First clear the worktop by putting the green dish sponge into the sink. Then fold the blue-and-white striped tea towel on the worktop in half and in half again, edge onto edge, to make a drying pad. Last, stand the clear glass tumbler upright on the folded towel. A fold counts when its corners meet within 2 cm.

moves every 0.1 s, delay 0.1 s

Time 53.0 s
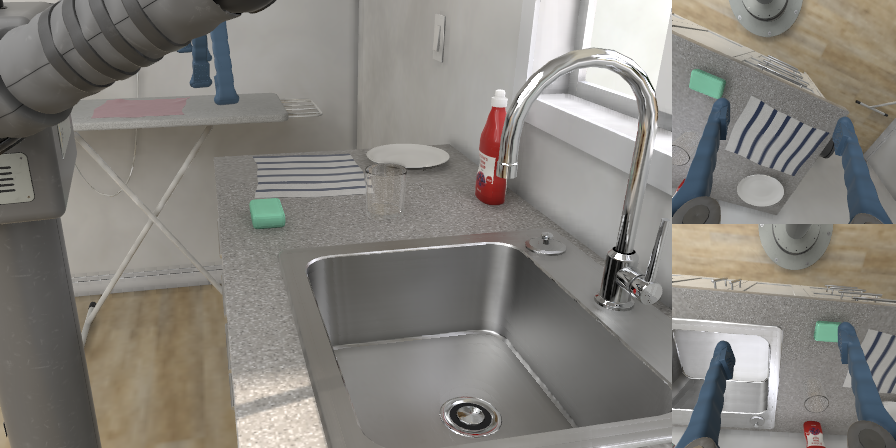C523 R457553486500600500456500590124e480505408 L433551568500600500456500590124e388521630

hold
R501502502500502500500 L504503504500497500500
R501505505500506500496 L509507511500493500494e493500502
R503509509500511500500 L518513521500487500500e490502503
R504513513500516500497 L525517529500483500495
R505516515500519500500 L529521534500479500500
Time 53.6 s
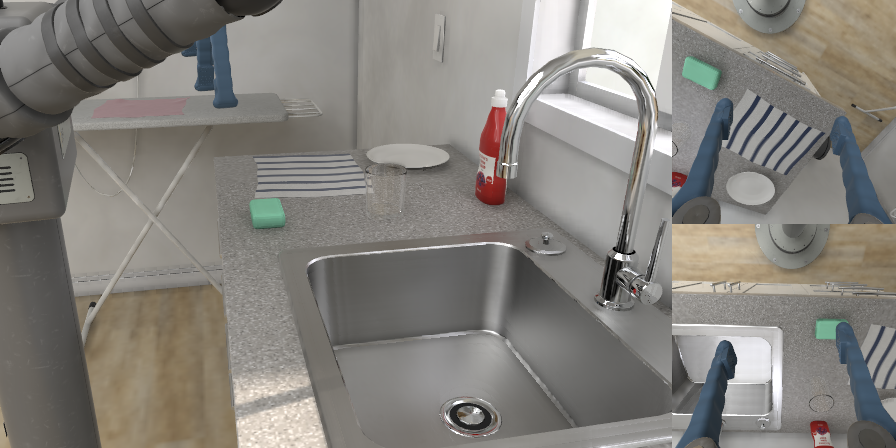C523 R458555488500600500464500593118e481506409 L437554573500600500448500585115e386521630

R505518517500521500497 L532523537500477500496
R505519517500522500500 L532524539501476499500
R505519517500522500500 L533524539501476499497
R506519518501522500500 L533524539501477499500
R506518518501522500495 L533524538501477499496
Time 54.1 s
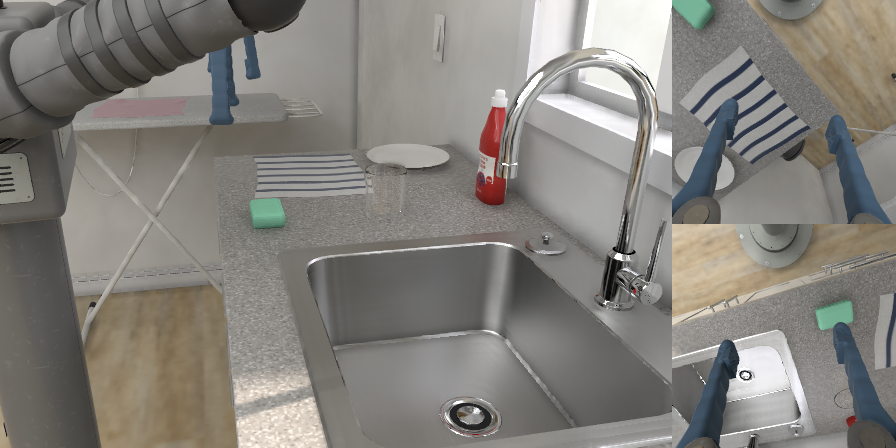C523 R460563496500600500495500600115e484510416 L450564589499600499422500562107e385526632

R506518518500522500500 L533524538501477499500
R505518517500522500497 L533524538501476499496
R505519518500522499500 L533524538501476499500
R506519518501522499497 L533524538501476499496
R506519518501522499500 L533524539501477499500
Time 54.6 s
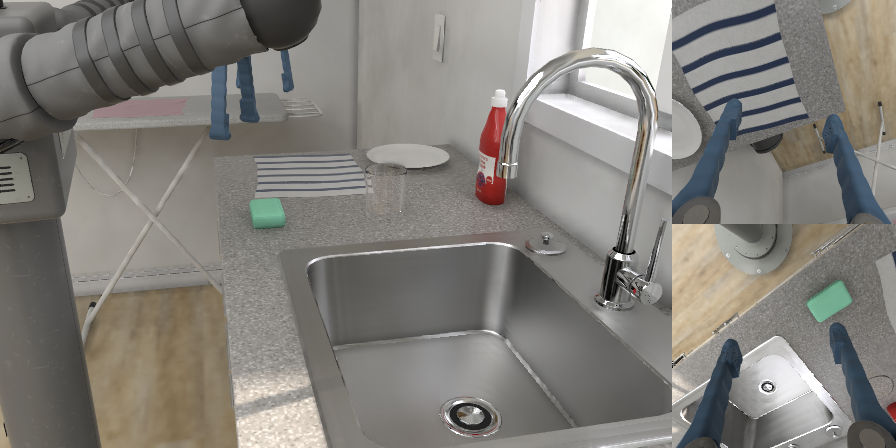C523 R462571503500600500529500596104e487516424 L465574605499600500405500531096e388531632

R505519517501522500500 L534524539500477499496
R505518517500522500500 L533523537500477499500
R505518518500522500495 L531522536501478499500
R506518518500522500500 L526519530501481499500
R506519518501522500500e504519516 L520514522501486499500e516510494
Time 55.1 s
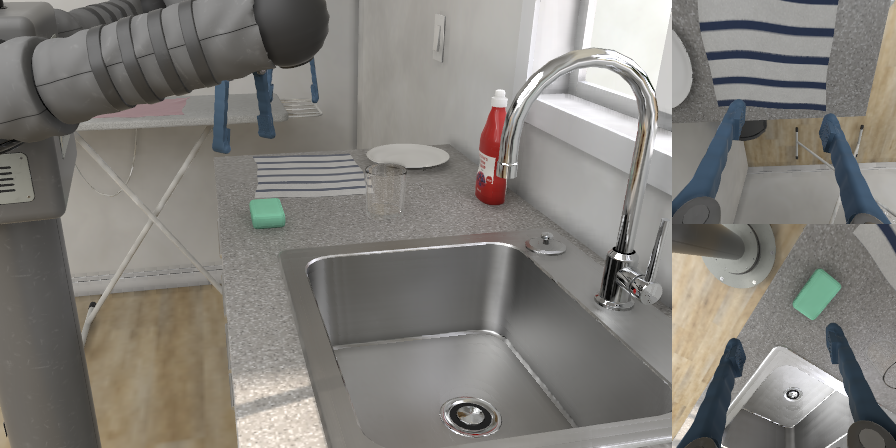C523 R465579511500600500559500581099e489521431 L478584622499600499400499497091e396536630

R506519517501522500500e503520515 L513509514501491499500
R505519517501522500495e503519516 L507504506
R505518517500522499500e502517516
R505518518500522499497
R505519518500522500500
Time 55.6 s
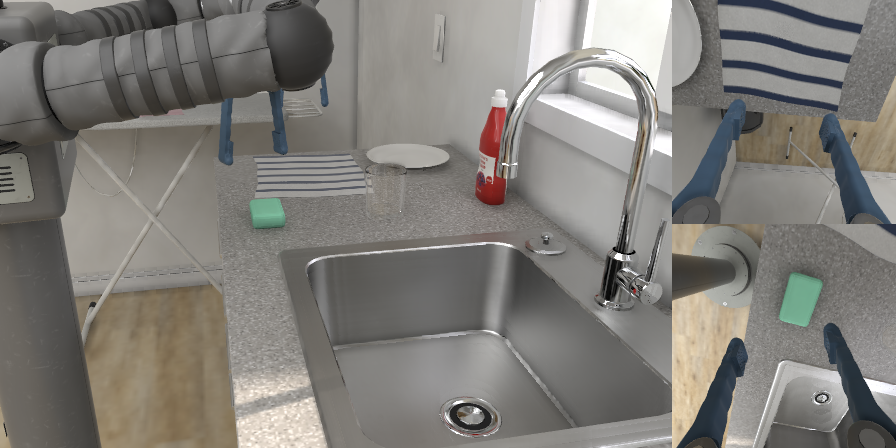C523 R467587519500600500582500557091e490529438 L483587626500600500401500487091e401538628

R506519518501522500500
R506518517501521500500
R505516515500519499497
R504513513500516499500
R502509509500511499500
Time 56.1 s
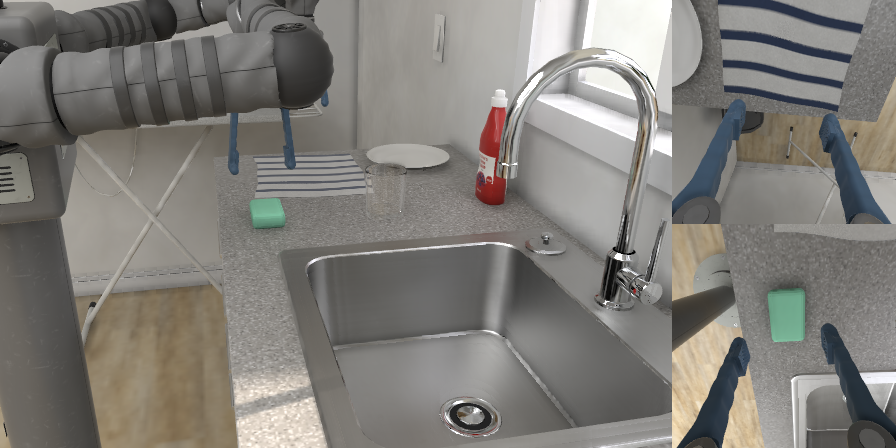C523 R470595526500600500596500528088e490536445 L483587626500600500401500487091e401538628

R502505506501507500500
R501503502
hold
hold
hold
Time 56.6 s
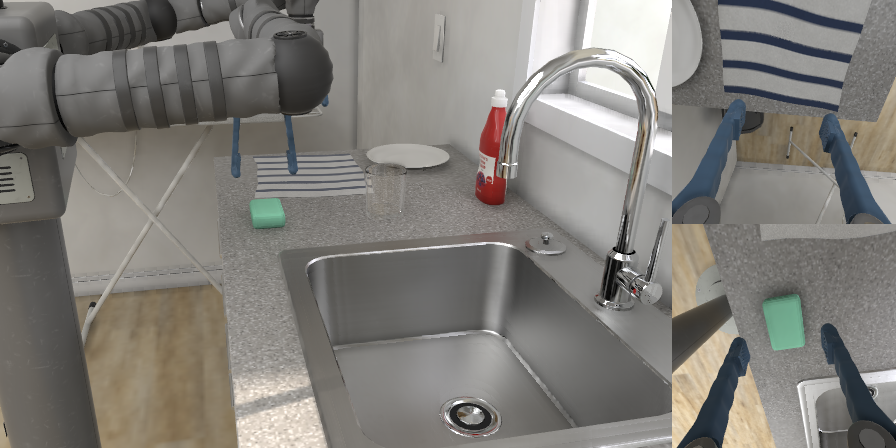C523 R470597528500600500598500520088e490539447 L483587626500600500401500487091e401538628

R501512499
R501524498
R502534497
R502535498500501500500
R501532498
R500529499500501500497
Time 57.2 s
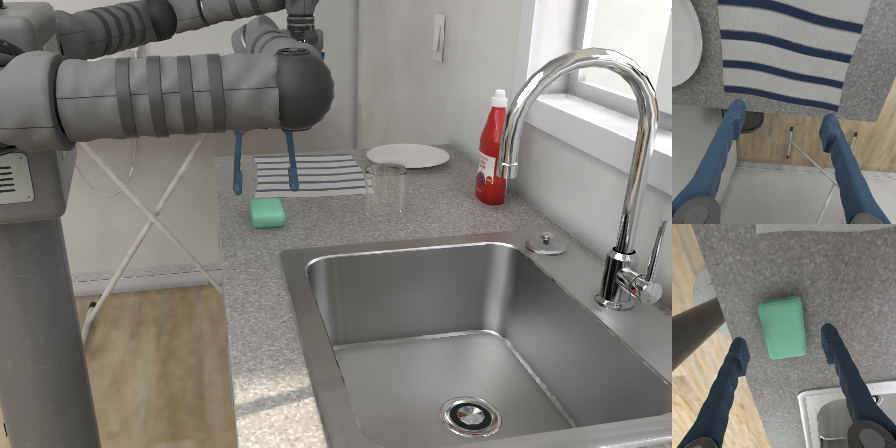C523 R471607527500600500598500520088e490544446 L483587626500600500401500487091e401538628

R500526499e499519499
R500523500e499518500
R500515500
hold
hold
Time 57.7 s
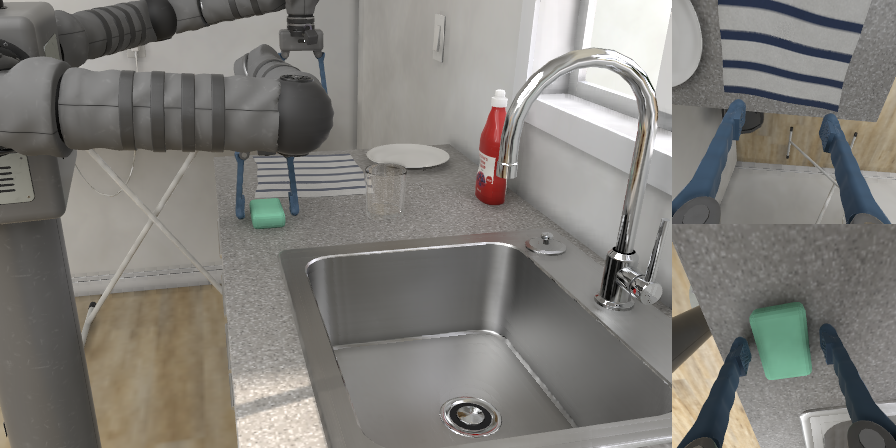C523 R471618527500600500598500519085e490552446 L483587626500600500401500487091e401538628

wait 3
R500500500500500500460
R500500500500500500460
R500500500500500500460
hold
hold
R500500500500500500464
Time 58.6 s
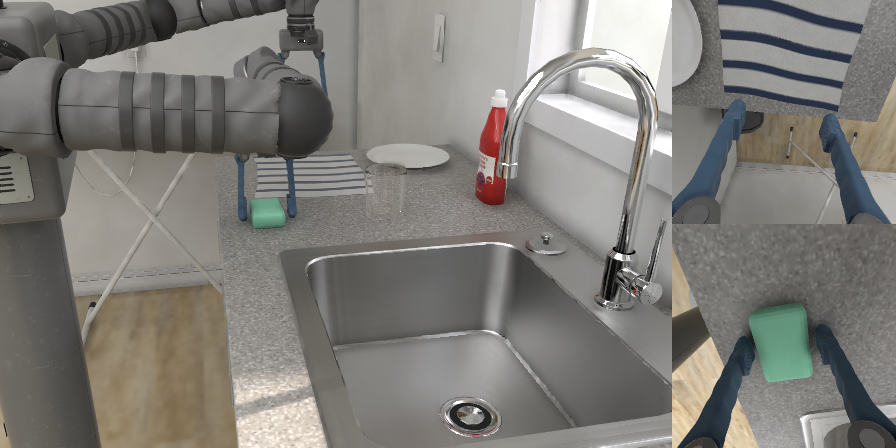C523 R471618527500600500598500519064e490552446 L483587626500600500401500487091e401538628

hold
hold
hold
hold
R500493500
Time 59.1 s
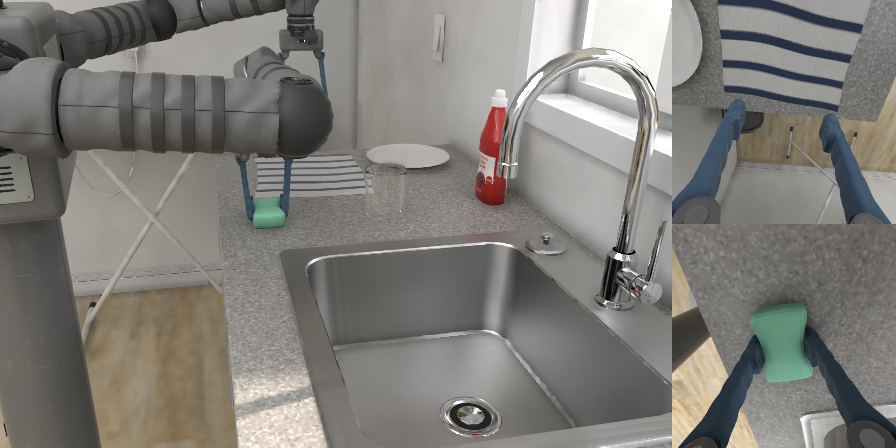C523 R471618527500600500598500519042e490552446 L483587626500600500401500487091e401538628

R501482500
R504467496
R509456488500500499500
R517456476
R525466463500500498500
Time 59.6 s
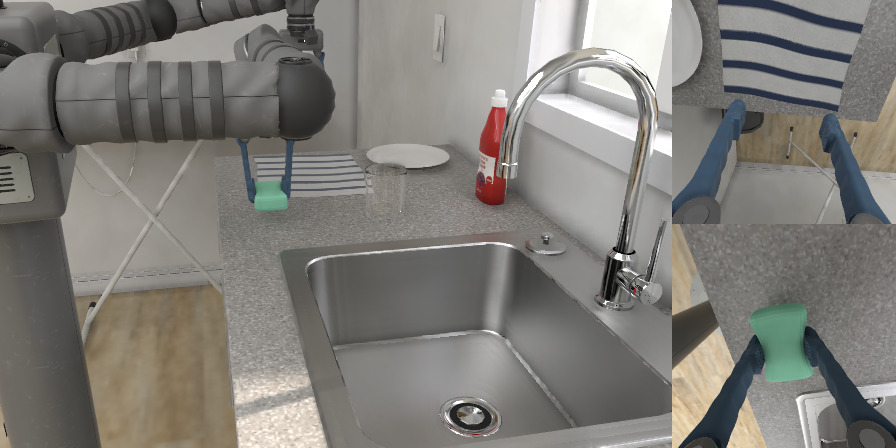C523 R473607525500600500598499519042e491546444 L483587626500600500401500487091e401538628

R531480454500500497500e503486450
R535491449500500497500
R536497448500500497500
R537500447500500497500
R536500447500500497500
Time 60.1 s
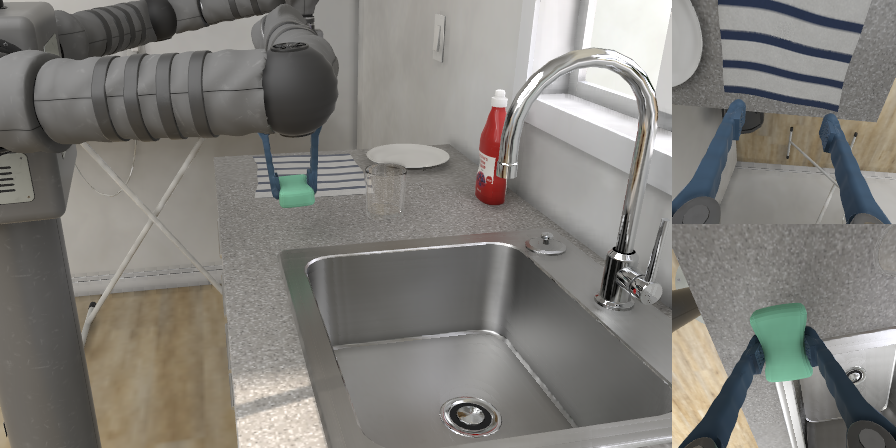C523 R485600507504600501598496519042e491539423 L483587626500600500401500487091e401538628

R536500447500500496500
R536500447500500496500
R537500447500500496500
R537500447500500497500
R536500447500500497500
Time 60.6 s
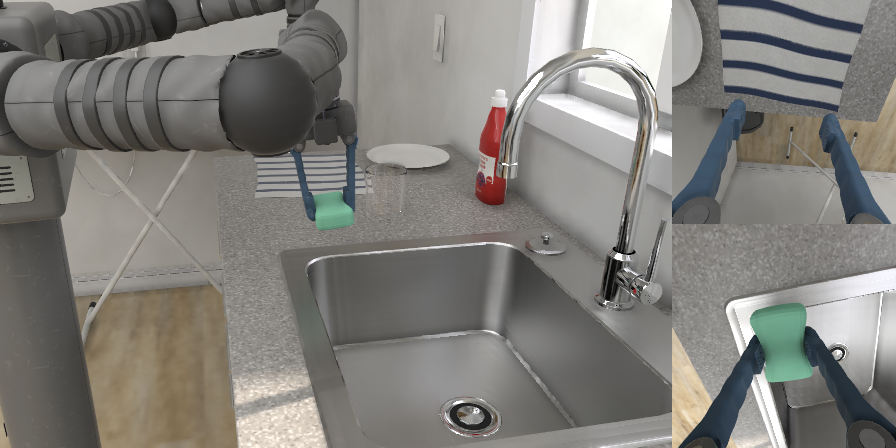C523 R503600481510599502598490519042e486538399 L483587626500600500401500487091e401538628

R536500447500500497500
R537501447500500496500
R536506448500500496500
R534516450501500496500
R529528458
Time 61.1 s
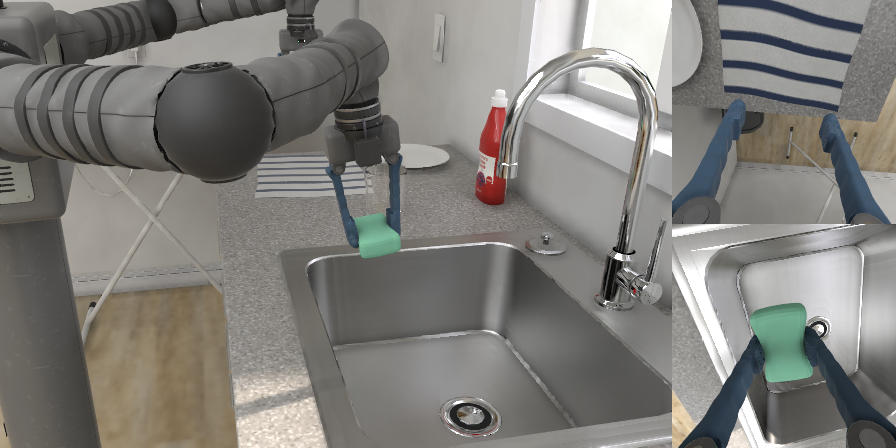C523 R518601458515599503597485519042e477538381 L483587626500600500401500487091e401538628

R521541469500500498500
R513545481
R506541491
R502529496
hold
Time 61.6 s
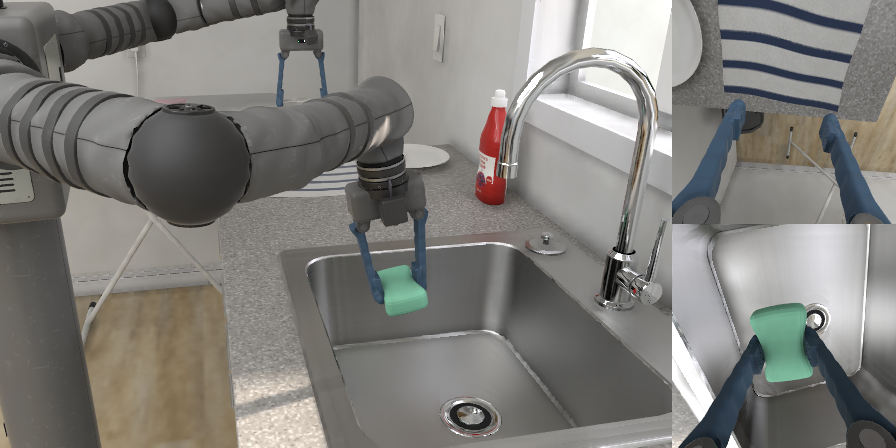C523 R526617448516599504597483519042e473545374 L483587626500600500401500487091e401538628

R500505500
hold
hold
R500512500
R500526500
R500543500
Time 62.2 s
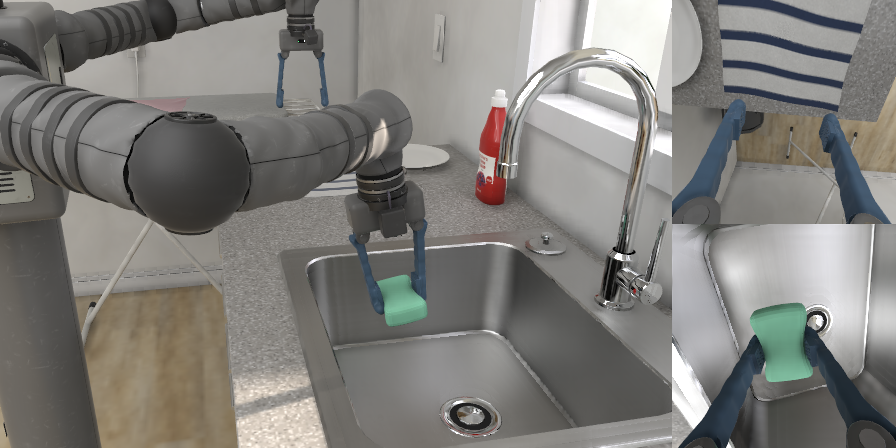C523 R526620448517598504597483519042e473547374 L483587626500600500401500487091e401538628

R500553501
R499558501
R500557500
R499548500
R500538500
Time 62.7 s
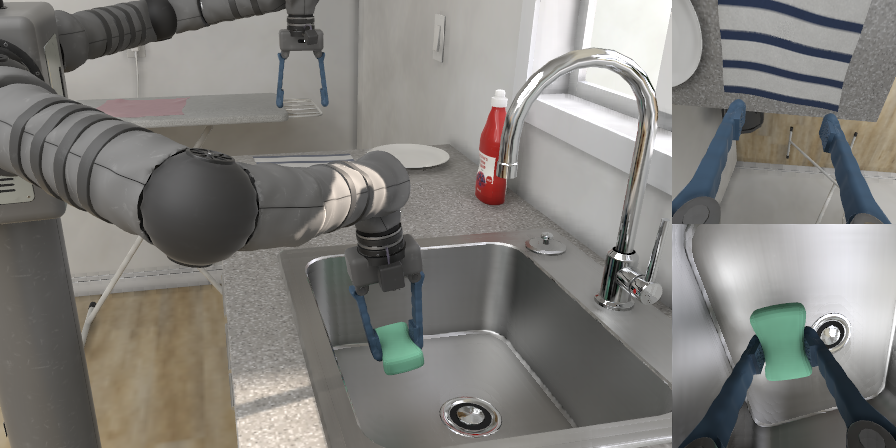C523 R526640448516599503597483519042e474557376 L483587626500600500401500487091e401538628

R500529500
R500524499
R500521500
R500519500500500499533
R500513500
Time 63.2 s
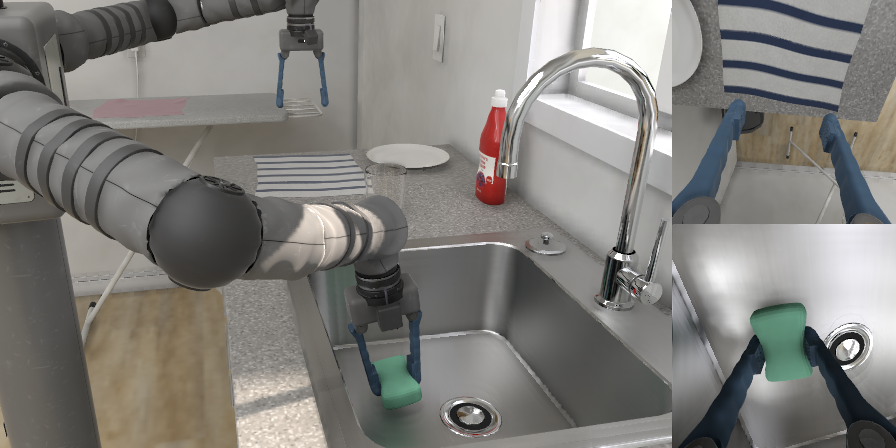C523 R526656448517599503597483519042e474563379 L483587626500600500401500487091e401538628

hold
R500501500
hold
hold
hold
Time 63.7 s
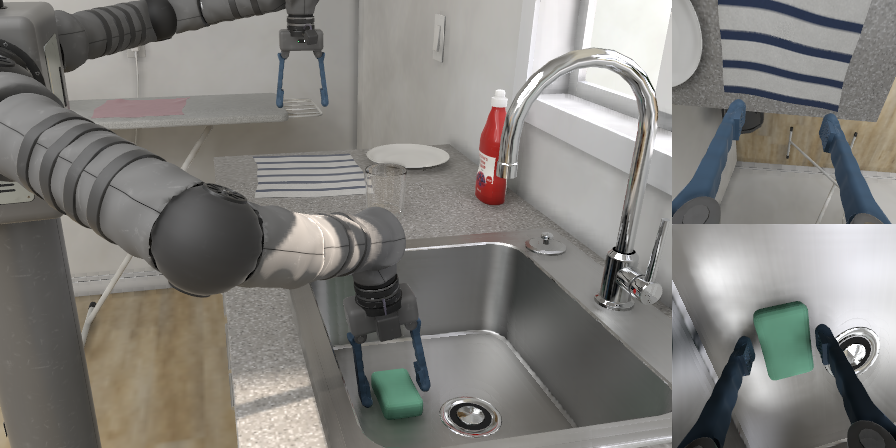C523 R526659448517598503597482519075e474565379 L483587626500600500401500487091e401538628

hold
R500488500
R500473500
R501455500
R500444500
R500437500
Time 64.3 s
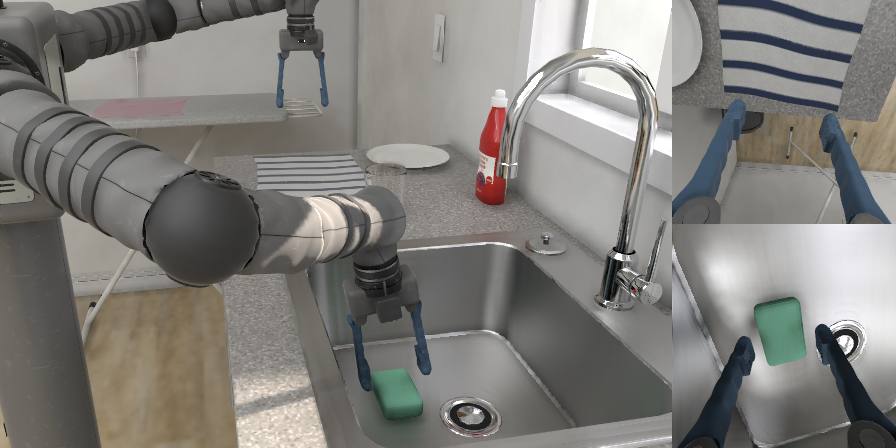C523 R526652448518598503596482519075e474561377 L483587626500600500401500487091e401538628

R500434500500500501500
R500433500
R500432500
R500432500
R500432501
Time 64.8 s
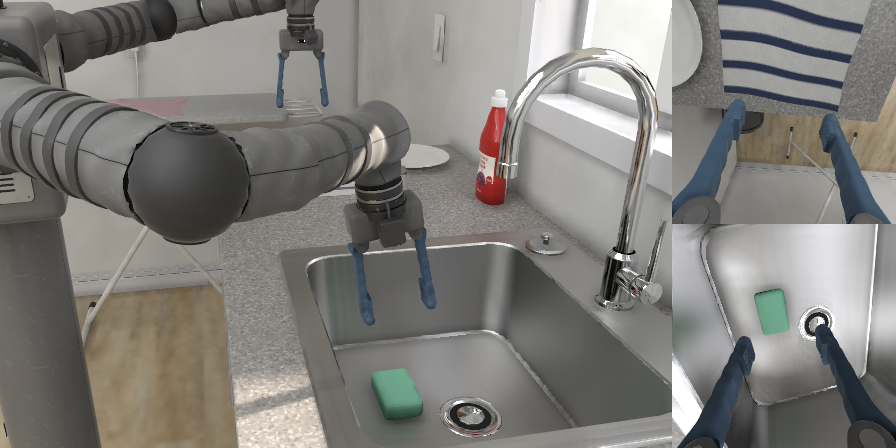C523 R526620448518598504596482519075e472549373 L483587626500600500401500487091e401538628

R499433504
R497435509
R494441521
R490450535499501502503
R486464549499501503500
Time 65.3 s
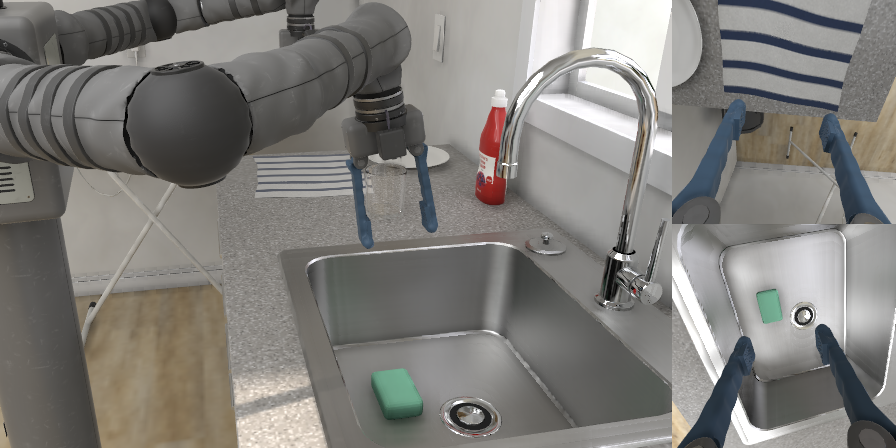C523 R524592452517598504597482519075e473537375 L483587626500600500401500487091e401538628

R483478558499501503500
R482490562499501503500
R482496564
R481499565500501503500
R481500565500501503504
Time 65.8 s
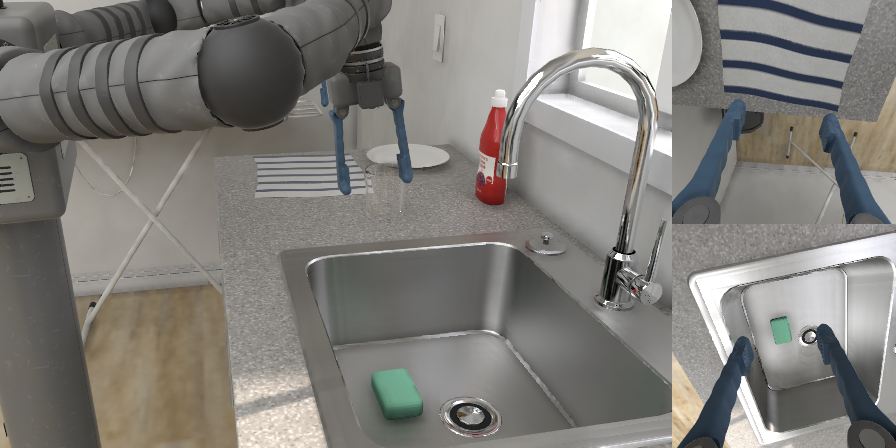C523 R517584477513599502597487518078e483530394 L483587626500600500401500487091e401538628

R481500565500501503500
R481500565500501502500
R481499565500501502500
R481499565500501502500
R481499565500501503500
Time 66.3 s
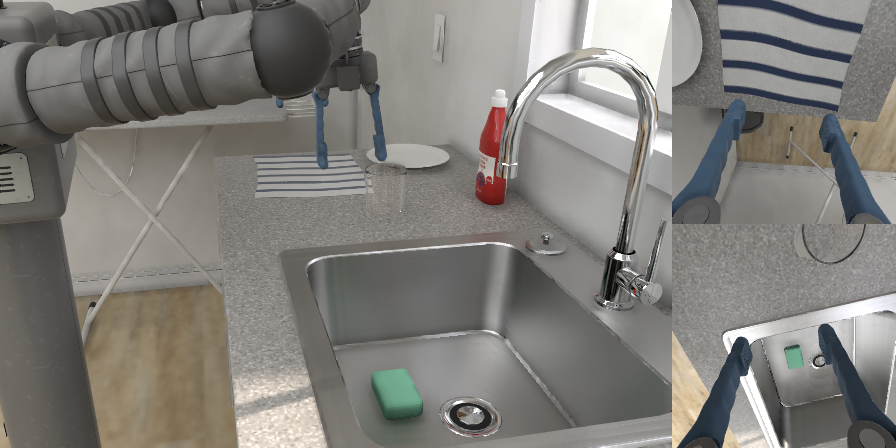C523 R510584503509600501598491516082e490528420 L483587626500600500401500487091e401538628

R481500565501500502504
R481500565501500502500e494503563
R481500565501500502505e489504564 L500502500
R481499565500501502500e485503565 L500511500
R481499565500501502500 L500523500
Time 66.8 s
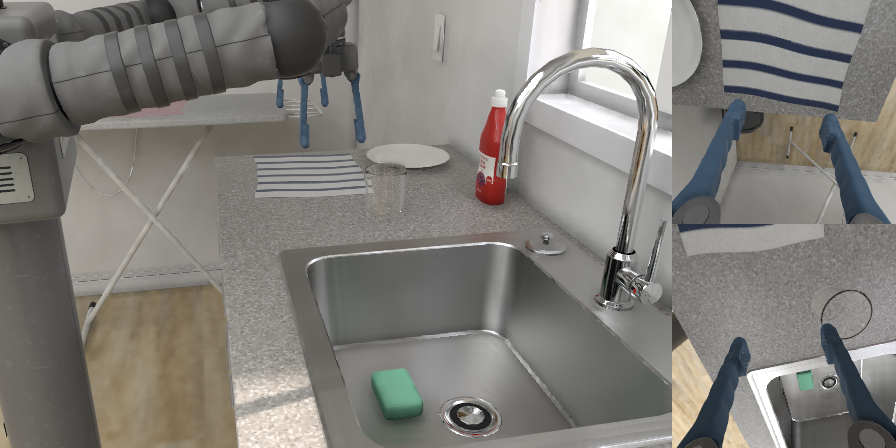C523 R501584534505600500599495515087e488528449 L483588626500600500401500487091e401538628

R481499565500501502500 L500535500
R482501565501501502503 L500542501
R483511561501501502500 L500540500
R485525554 L500532500
R489541537 L500519500
